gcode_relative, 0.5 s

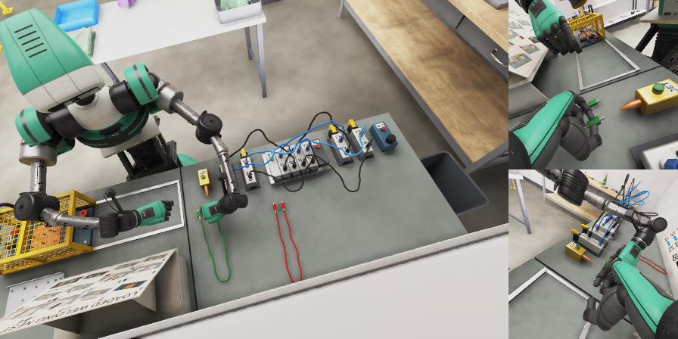R 490 59 123, -28 2 -96, 7 100 -1, 11, tips 17 28 106, 17 66 108, 6 43 74, -10 40 66, -21 39 59. L 545 231 39, -32 4 -95, 11 99 1, 2, tips 18 -35 106, 18 -58 108, 6 -45 62, -11 -42 56, -22 -41 51. Base. Camera 942 320 992, -44 13 -89, 45 89 -9

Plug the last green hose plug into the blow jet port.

T1 G91 G1 X25.6 Y65.6 Z-7.8 A0.2 B-0.4 C-0.5 S11.3
T2 G91 G1 X7.2 Y15.1 Z14.3 A0.0 B0.0 C0.0 S0.0
T2 M100 (index) 0.8 0.5 -1.1
